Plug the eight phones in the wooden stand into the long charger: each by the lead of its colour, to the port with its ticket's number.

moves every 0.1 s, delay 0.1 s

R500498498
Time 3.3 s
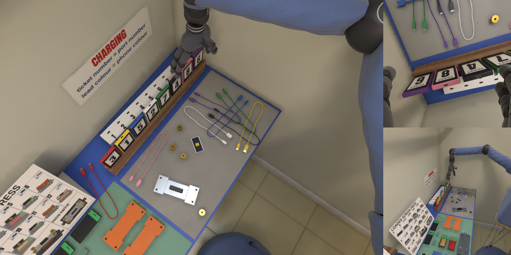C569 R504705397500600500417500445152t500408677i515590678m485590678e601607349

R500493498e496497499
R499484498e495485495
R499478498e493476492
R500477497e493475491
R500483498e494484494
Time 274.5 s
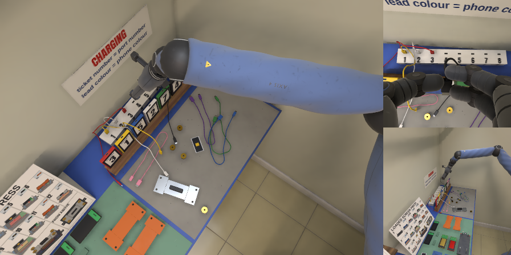C569 R458692364461588528559500581004t500484659i515506661m485515660e595603298

R496501500
R500499499
R501498499501500501500
R501498499
hold
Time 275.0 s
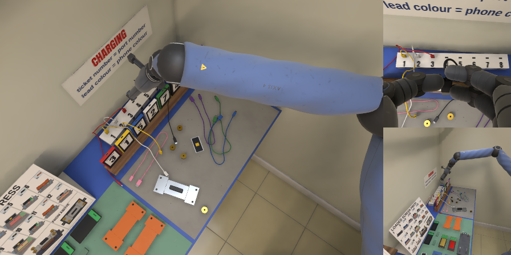C569 R457693364460587530559500581004t500484659i515506661m485515661e594604299

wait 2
R503497499
R504497500
Re497508504
hold
R501498499
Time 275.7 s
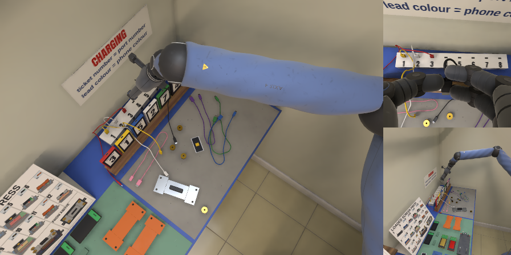C569 R457692364460587530559500581004t500484659i515506661m485515661e595605299

hold
R501498499
R497501501
R492505503501500501500
R484512507502500501500
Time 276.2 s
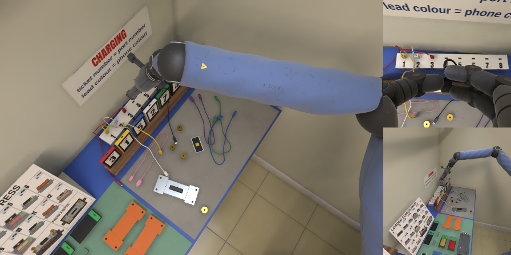C569 R455693365459586530559500581004t500484659i515506661m485515661e593605299

R478518510503500502500
R477526512503500502500
R480530513503500502500
R480533513503499502500
R481535513503500502500
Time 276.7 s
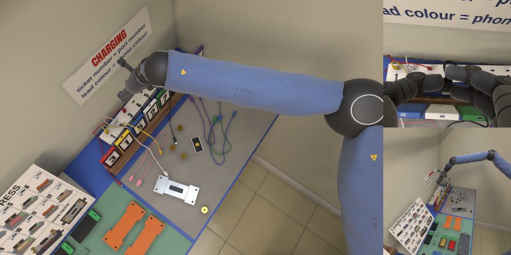C569 R443708372458584533559497581004t500484659i515506661m485515661e581615303

R482535513502500503500e479537511
R483535512502500503500e481538510
R485535512503500503500e483537509
R489534510503500503500
R492533508503500504500
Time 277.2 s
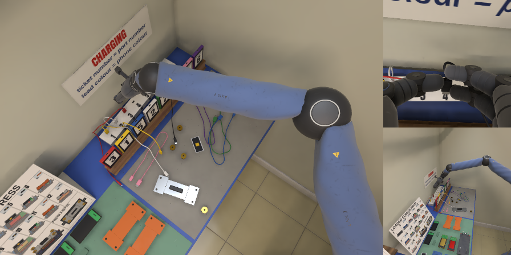C569 R434728380455582536559497581004t500484659i515506661m485515661e573631307

R494532508503500504500
R495529506502500503500
R495527505502500503500
R496524503
R498520502502500502500t500506497i500494496
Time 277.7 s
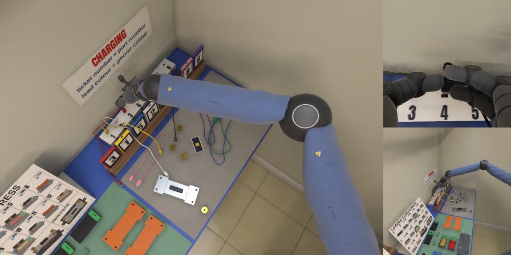C569 R430745383451578539559497581004t500484659i515506661m485515661e570643309

R499513501
R500508500501500502500
hold
hold
Rt500507496
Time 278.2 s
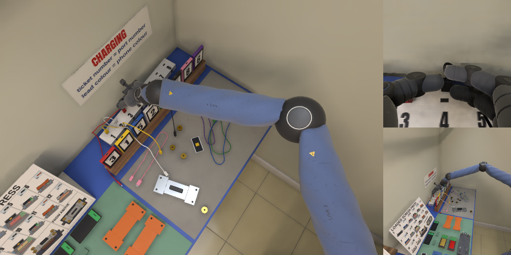C569 R430750384450577540559497580004t500484659i515506661m485515661e570646310

R501498499t500506497
hold
hold
hold
hold
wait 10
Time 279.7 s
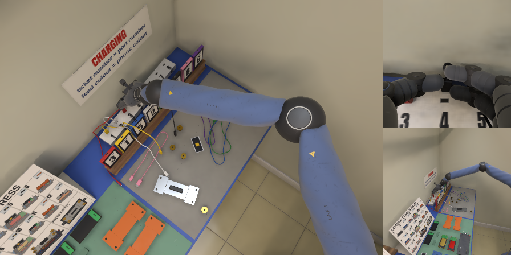C569 R429750384450577540559497581004t500484659i515506661m485515661e570646310

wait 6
R504498496499498501500i500495497m500495498
R508499494498496502500
R508500496t500505498
R504501497m500496498
R501502498i500496498
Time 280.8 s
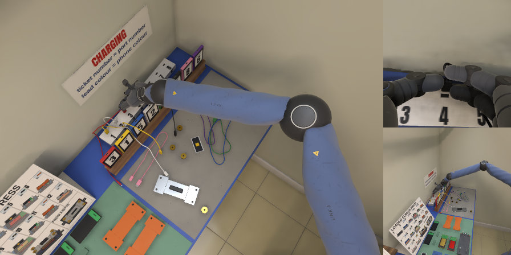C569 R431750383447576537556499583004t500484659i515506661m485515661e572643310

R502503498
R503504498m500495498
R505504497499499500500i500495497
R506504497498497500500i500496498
R507503497496495501500t500504498m500496498
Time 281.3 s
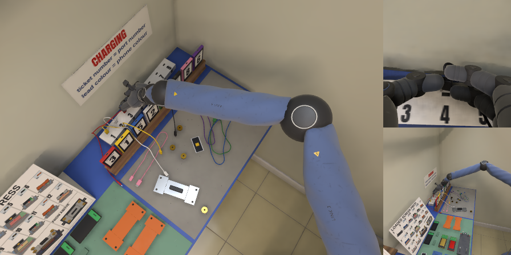C569 R432751382446577535556501583004t500484659i515505661m485515661e572643310

R506503498494494501500
R506503498493495501500
hold
hold
hold
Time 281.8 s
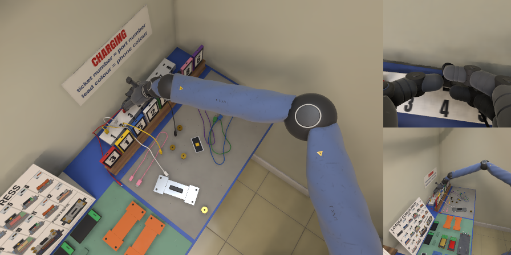C569 R433750382442578525549509587004t500483659i515504659m485514660e574642310

hold
hold
hold
R502500499
R502498499499499500500t500506497i500497499m500496498
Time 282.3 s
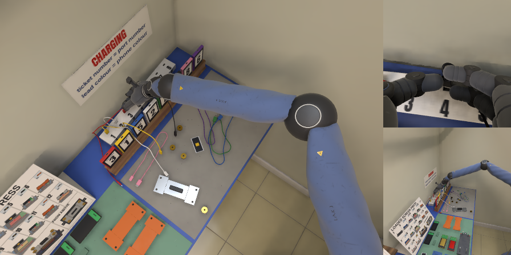C569 R433750382442578525549509587004t500483659i515504659m485514660e574642310

R502496500497497501500
R503495501495494502500
R502496500493493504500
R502497500493493504500t500505497i500498499
hold
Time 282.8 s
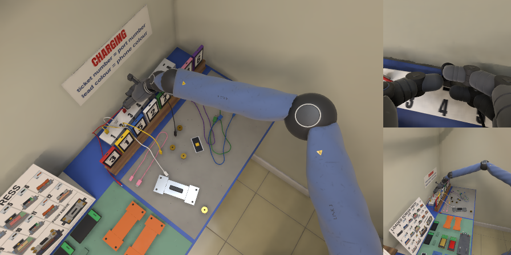C569 R433750382438577513542518589003t500483660i515504659m485514660e575644311

R501497499499498501500m500497499
hold
hold
hold
R503498499500499500500
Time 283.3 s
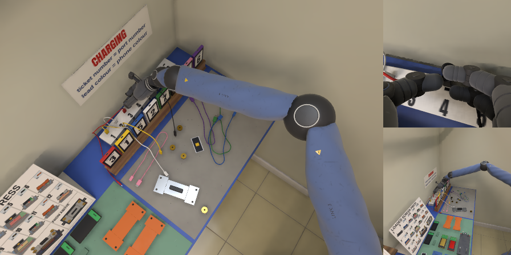C569 R433750382437577510539520590003t500483660i515504659m485514660e575645311

R503498498500497500500
R503498497500496500500
R503498497500497500500
R503498498
hold
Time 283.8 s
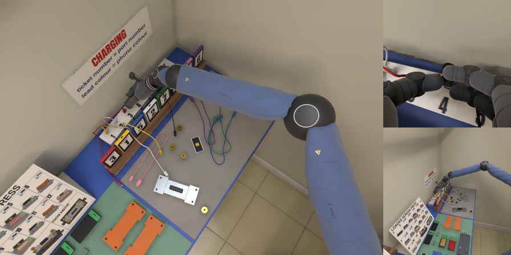C569 R434750381437577507534520592003t500483660i515504659m485514660e575645311

hold
hold
R502498499499500502500
R502499499497500503500
R502500499
R502500499500500500500
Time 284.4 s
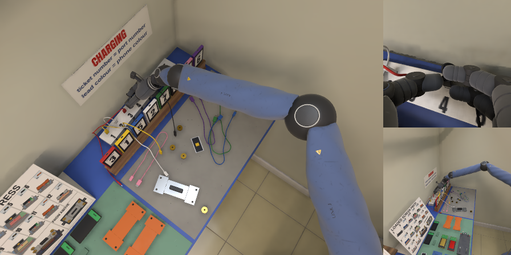C569 R434750381435576505534524591003t500483660i515504659m485514660e576646311

R502499497501500498500
R502499497501500497500
hold
R502499498501500500500
Rt500506497
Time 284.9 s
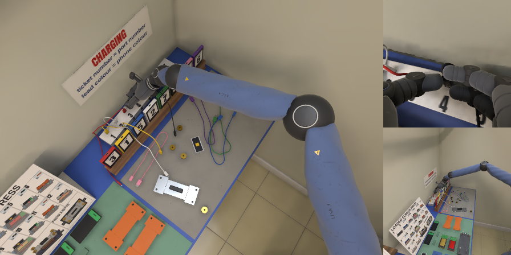C569 R434751381437577506535521591003t500483660i515504659m485514660e575645311

Rm500496498
Rt500507496i500497499
hold
hold
R502497499
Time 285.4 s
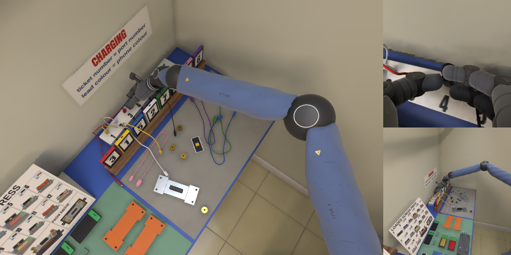C569 R434751381437577506535521591003t500483660i515503659m485514660e575645311

R502496499e497513502
Re497513502
hold
hold
hold
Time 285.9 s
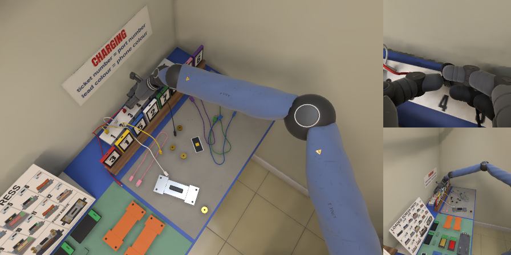C569 R434750381437577506535521591003t500483660i515503659m485514660e576646311

hold
hold
R502497499
hold
R502497498
R502498498
R502500498
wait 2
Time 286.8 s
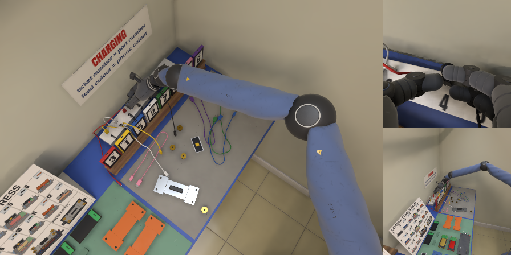C569 R434751381437577506535521591003t500483660i515503659m485514660e576646311

R501499499
hold
hold
hold
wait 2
R501499499
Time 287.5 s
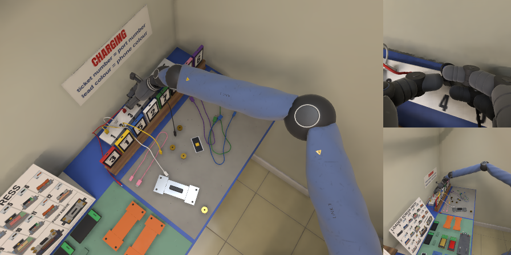C569 R434751381437577506535521591003t500483660i515503659m485514660e576646311

R501500499
R502501499
hold
hold
R502500498501500498500
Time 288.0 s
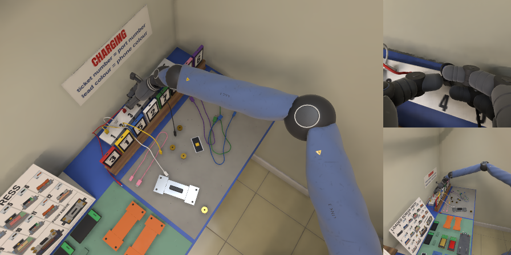C569 R434751381437577506535521591003t500483660i515503659m485514660e576646311

R503499497501500497500
R503499497501499497500
R504499497500498497500
R504499497500498496500t500505497
R504500497500497496500e486503497
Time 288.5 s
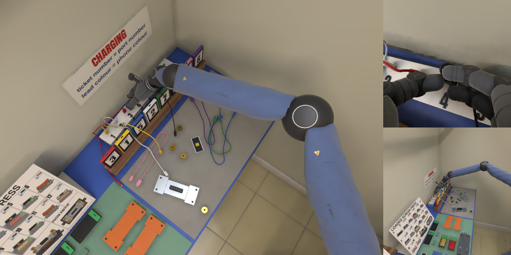C569 R435751380441581505534518592000t500485659i515503659m485511659e573645310

R503500497501497497500t500506497m500499500e485502497
R503500498501497497500
hold
hold
hold
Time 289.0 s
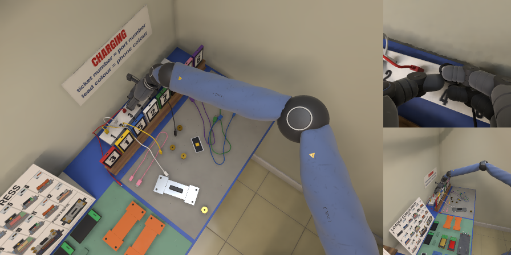C569 R435751379444583504531517594000t500485659i515502658m485510658e570643309

hold
R503501499e493504499
R503501499500499499500e491503498
R503502499e489504498
R502504499500499499500e490506498
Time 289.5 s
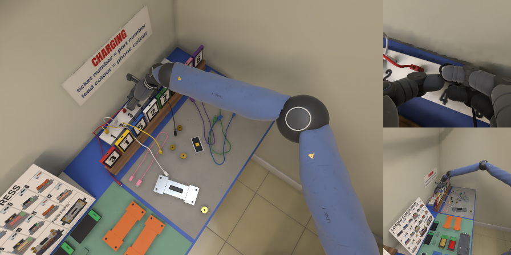C569 R435751379445583503530516594000t500485659i515502658m485510658e568642308

R503505499e491505498
R503506499
R503507499
hold
R503507500
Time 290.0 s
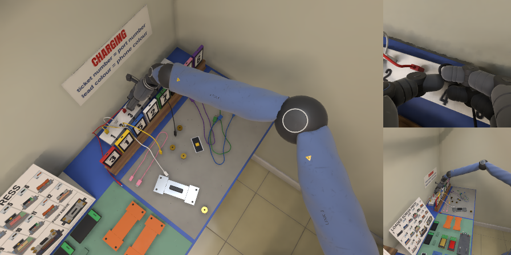C569 R435751379445584503530516594000t500484659i515502657m485510658e567641308

hold
hold
R503505499
R503504498
hold
R503504497
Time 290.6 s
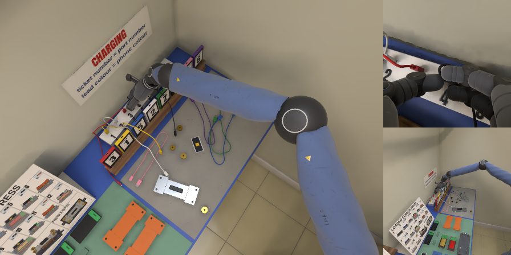C569 R435751379445584503530516594000t500484659i515501657m485510658e567640308

hold
R502505498
R502505498500500500500
hold
hold
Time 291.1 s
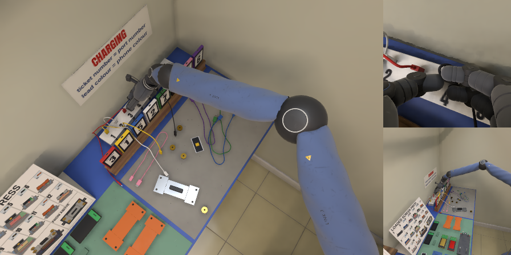C569 R435751379445583503530516594000t500484659i515501657m485510658e567640308

R503502498
R503500498
R502498499
R501496499
hold
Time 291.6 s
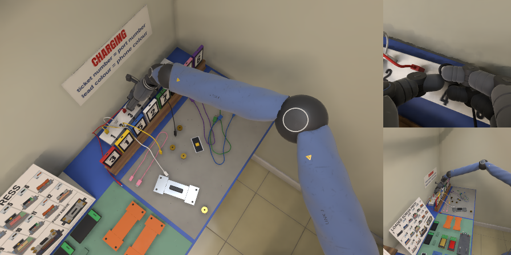C569 R435751379445584503530516594000t500485659i515502658m485510658e567640308

hold
hold
Ri500498500
Rt500503499m500501501
R502497498t500501499i500501500m500502501
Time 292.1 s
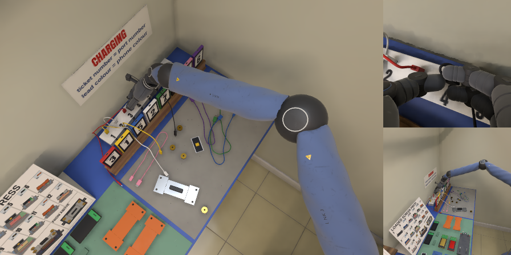C569 R435751379445584503530516594000t500487659i515503659m485510658e567640308

R502496498t500495501i500509501m500507502
Rt500489500i500518501m500513501
Rt500487501i500516500m500513501
Ri500514500
Ri500508500
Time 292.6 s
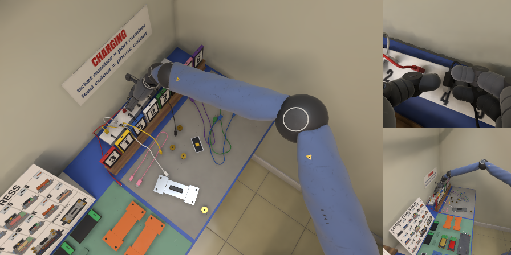C569 R435751379445584503530516594023t500475659i515519660m485523660e567639307

Rt500499499
hold
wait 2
R502497499
R502495498
R503494498500501500500
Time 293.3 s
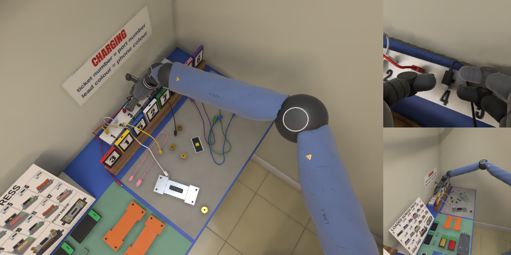C569 R435750379445584503530516594029t500473659i515525660m485525661e567639307

R503493497501502499500
R505492497502504498500
R506489496502506497500
R507487495503507496500
R507486495504507495500
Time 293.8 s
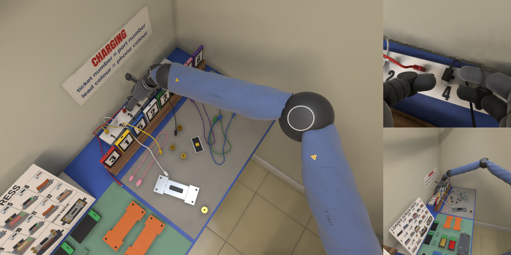C569 R437746378449586510538512592029t500473659i515525660m485525661e568632306

R506488495503507496500
R505491497502505497500
R503495498
R502496499
hold
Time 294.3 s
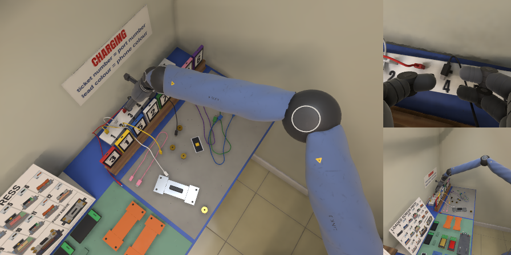C569 R439743378454587517545507589029t500473659i515525660m485525661e567627304

hold
hold
hold
R503491499500502499500t500501500i500499500m500499500
R506482499500503499500
R508468499501504498500
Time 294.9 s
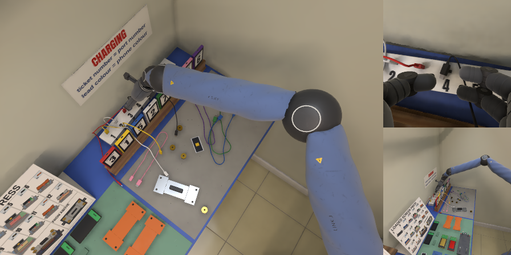C569 R440740378456588518547506588028t500474659i515525660m485524661e567624303

R512459499501505497500e498482493
R518453499501505496500e503477491
R524452498502504497500
R530453496502503498500
R536453494503502499500
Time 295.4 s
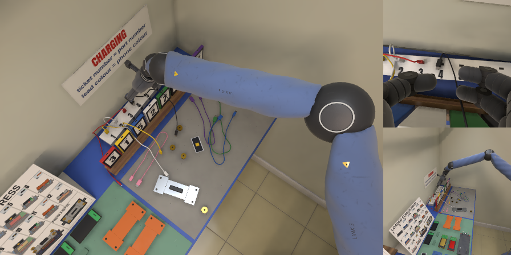C569 R450717377461589524554501584028t500474659i515524660m485524660e576607297

R540456493503501499500
R543461492503500500500
R544478492504499502500e537475489
R545496491505499504500e540481491
R543508491506499506500e543492497
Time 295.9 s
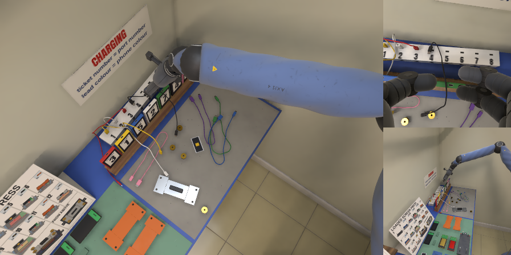C569 R473703373458585531555496584028t500474659i515524660m485524660e598590290

R541513490506499507500e544501501
R534513491504499505500
R523508494503499503500
R512503496502499502500
R504500498
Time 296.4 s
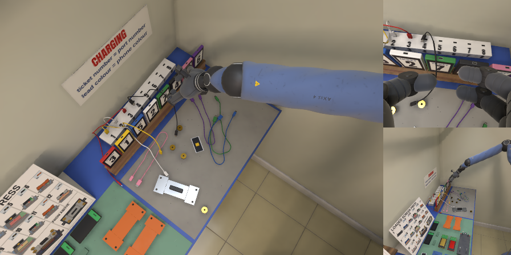C569 R487708370450579537553494584028t500474659i515524660m485524660e615589289

hold
hold
hold
hold
R500503498500500502500
R498510497501499504500
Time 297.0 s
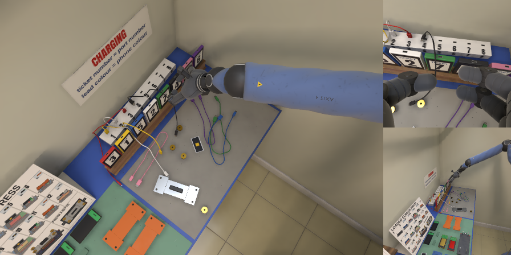C569 R487709370450579537553495584028t500474659i515524660m485524660e616589289

R496520495502498506500
R495528495503498509500
R493532495503498510500
R492531495503498510500
R492526497503499508500
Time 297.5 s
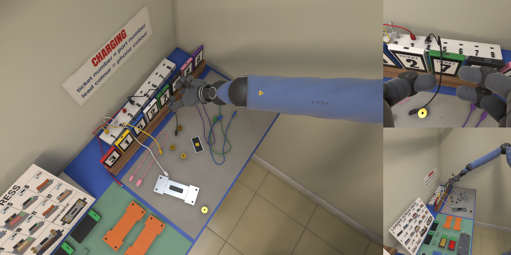C569 R483723368439570538551498586028t500474659i515524660m485524660e619601296

R492520500502499506500
R491514502e492523513
R491509504
R493505503
R496503501
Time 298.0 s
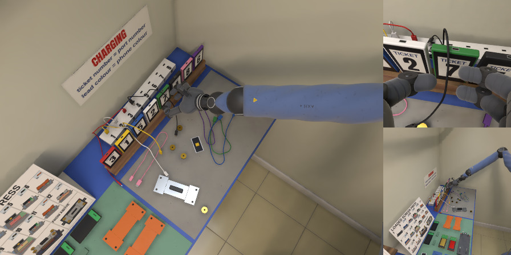C569 R478732370434565538550500587028t500474659i515524660m485524660e617609301

R498500500
hold
hold
hold
Rt500505500i500495500m500494500
hold
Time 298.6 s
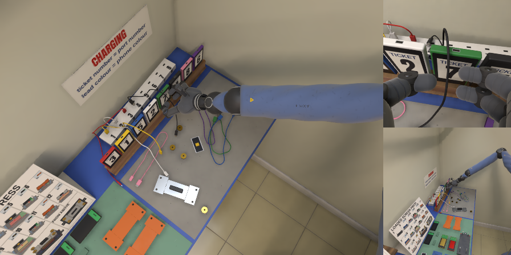C569 R477733370434564538550500587026t500475659i515524660m485523661e616610301

Ri500495500m500494500
Rt500503500i500495500m500494500
Rt500503500i500495500m500494500
Rt500503500i500495500m500494500
Rt500504500i500495500m500494500
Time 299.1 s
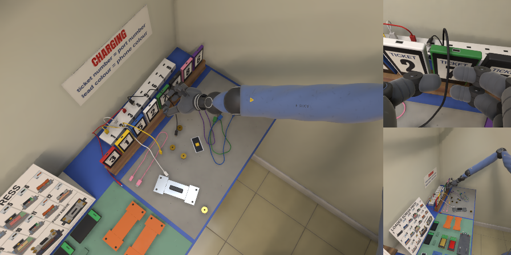C569 R477733370434564538550500587011t500481659i515516660m485513661e616610301

Rt500504500i500495500m500494500
Rt500504500i500495500m500495500
Rt500504500i500495500m500494500
Rt500505500i500495500m500494500
Rt500505500i500495500
